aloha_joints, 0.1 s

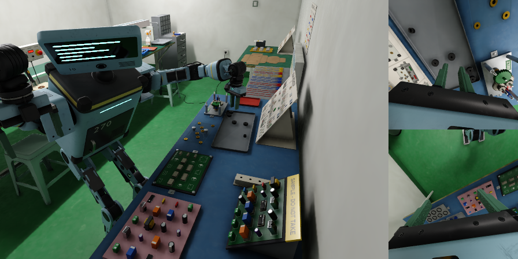R joints 29 123 32 104 130 -105 30, 379 -395 345, 0 0 -100, 0 100 0, 110. L joints 111 75 -65 88 -94 104 -96, 488 531 115, -1 0 -100, -95 32 1, 26. Torso joints 328. Base. Camera 1027 -575 682, -51 69 -51, 81 59 -2
[1.931, 1.303, -1.126, 1.540, -1.633, 1.823, -1.681, 0.23, 0.508, 2.155, 0.562, 1.809, 2.276, -1.828, 0.522, 1.00, 0.328, 0.000, 0.000, 0.000]

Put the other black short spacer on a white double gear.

[1.935, 1.150, -1.103, 1.453, -1.687, 1.850, -1.736, 0.21, 0.507, 2.153, 0.561, 1.811, 2.275, -1.826, 0.522, 1.00, 0.329, 0.000, 0.000, 0.000]
